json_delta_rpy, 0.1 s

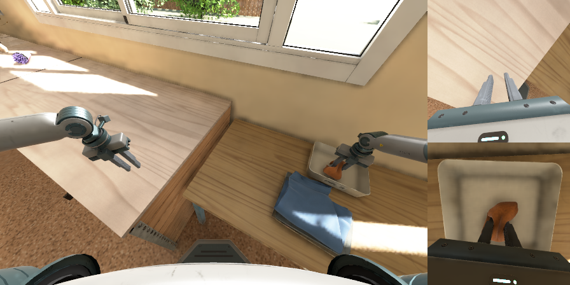R 546 -676 36, 9 -8 -99, -64 -77 0, 26. L 449 340 212, 6 -16 -99, 27 -95 17, 32. Base. Head 0 49. Camera 132 -1 728, 66 0 -75, 0 -100 0

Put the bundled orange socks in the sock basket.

{"right": {"position": {"x": -2.0, "y": 1.7, "z": -2.6}, "rotation": {"roll": 1.2, "pitch": 1.3, "yaw": 0.0}, "grip": 0.19}}
